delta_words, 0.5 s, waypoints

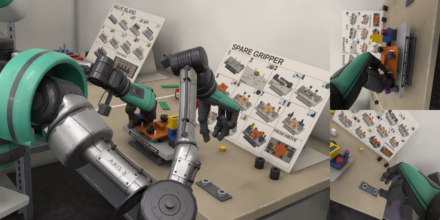R 141 439 978, 0 100 0, 82 0 58, 19, tips 15 30 124, 24 64 125, 6 64 125, -10 40 66, -22 39 59. L -33 504 1201, 2 82 57, -100 0 3, 10, tips 15 -28 124, 16 -62 125, 6 -44 69, -10 -40 60, -21 -40 55. Base. Camera 593, 2 36 93, 100 -6 0

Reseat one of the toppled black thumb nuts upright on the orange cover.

R right 0 close 1t500499500i500500500m500501500r500500500l500500500 L up 11 near 1 close 10t501487497i502512496m500500494r499498496l500499497 B500500500
